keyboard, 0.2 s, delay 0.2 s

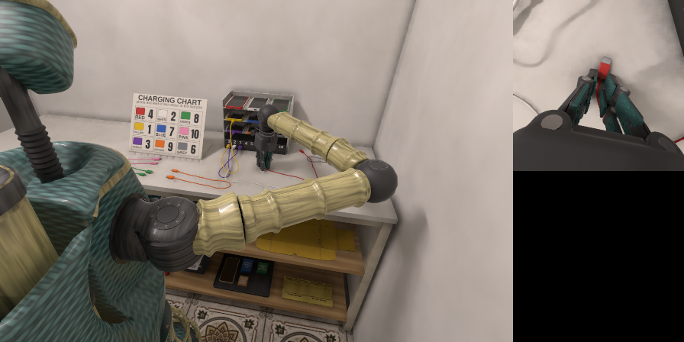R 46 612 1019, -5 99 9, 87 0 49, 15. Base. Camera 1392, 1 54 84, 100 -3 0

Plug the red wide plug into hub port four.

> a5 r18 w6 e2 x10
